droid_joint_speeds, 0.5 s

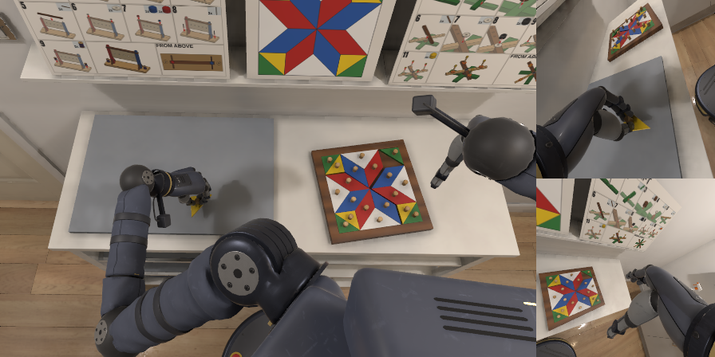R joints 116 5 -84 104 -99 98 -83, 432 86 465, 0 0 -100, 100 0 0, 96, tips 15 -12 123, 21 106 124, 4 106 125, -13 107 122, -28 104 102. L joints -49 19 59 108 83 -75 -70, 159 513 75, 0 0 -100, -92 40 0, 6, tips 15 -36 124, 24 -58 125, 6 -56 125, -10 -41 63, -21 -39 57. Torso joints 833. Base. Camera -24 141 1057, 33 25 -91, 65 -76 3

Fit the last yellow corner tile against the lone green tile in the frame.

[0.00, 0.00, 0.00, 0.00, 0.00, 0.00, 0.00, 0.00, 0.000, 0.000, 0.000, 0.000, 0.000, 0.000, 0.000, 0.000, 0.000, 0.000, 0.000, 0.000, 0.000, 0.000, 0.000, 0.38, -0.17, -0.44, 0.47, -0.94, 0.21, 1.18, 1.00, 0.000, 0.000, 0.000, 0.000, 0.000, 0.000, 0.000, 0.000, 0.000, 0.000, 0.000, 0.000, 0.000, 0.000, 0.000, 0.000, 0.000, 0.000, 0.000]
